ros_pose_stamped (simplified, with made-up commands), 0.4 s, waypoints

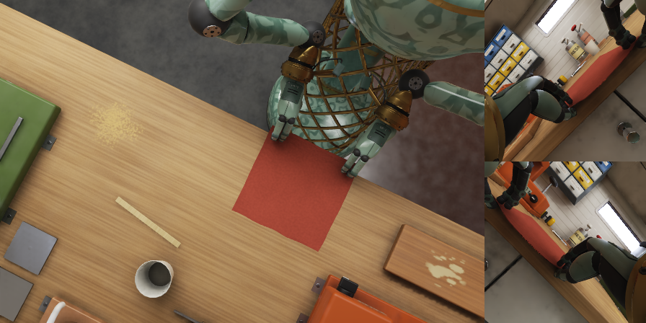R 297 -89 8, 56 5 -82, 82 9 57, 6, tips 13 30 105, 18 48 106, 3 49 106. L 299 64 9, 57 -6 -82, -81 8 -57, 8, tips 13 -29 104, 18 -51 105, 3 -47 105. Camera 478 -83 936, -10 -6 -99, -44 90 -1
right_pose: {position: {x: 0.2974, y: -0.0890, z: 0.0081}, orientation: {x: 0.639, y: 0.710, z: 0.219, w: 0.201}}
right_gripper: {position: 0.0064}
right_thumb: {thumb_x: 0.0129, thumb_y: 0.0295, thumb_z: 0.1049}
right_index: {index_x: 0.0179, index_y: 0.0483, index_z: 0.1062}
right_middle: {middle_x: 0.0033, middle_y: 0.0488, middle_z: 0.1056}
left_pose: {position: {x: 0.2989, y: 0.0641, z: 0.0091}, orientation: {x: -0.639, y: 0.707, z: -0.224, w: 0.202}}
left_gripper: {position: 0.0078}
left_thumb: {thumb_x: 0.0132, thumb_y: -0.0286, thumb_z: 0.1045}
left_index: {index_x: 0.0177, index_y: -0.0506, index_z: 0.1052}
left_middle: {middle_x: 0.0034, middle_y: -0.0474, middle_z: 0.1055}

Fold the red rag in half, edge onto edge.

right_pose: {position: {x: 0.2978, y: -0.0888, z: 0.0097}, orientation: {x: 0.639, y: 0.710, z: 0.218, w: 0.201}}
right_gripper: {position: 0.0000}
right_thumb: {thumb_x: 0.0131, thumb_y: 0.0378, thumb_z: 0.1052}
right_index: {index_x: 0.0181, index_y: 0.0418, index_z: 0.1057}
right_middle: {middle_x: 0.0032, middle_y: 0.0396, middle_z: 0.1054}
left_pose: {position: {x: 0.2988, y: 0.0638, z: 0.0109}, orientation: {x: -0.639, y: 0.708, z: -0.224, w: 0.202}}
left_gripper: {position: 0.0000}
left_thumb: {thumb_x: 0.0127, thumb_y: -0.0355, thumb_z: 0.1046}
left_index: {index_x: 0.0177, index_y: -0.0426, index_z: 0.1054}
left_middle: {middle_x: 0.0033, middle_y: -0.0384, middle_z: 0.1050}
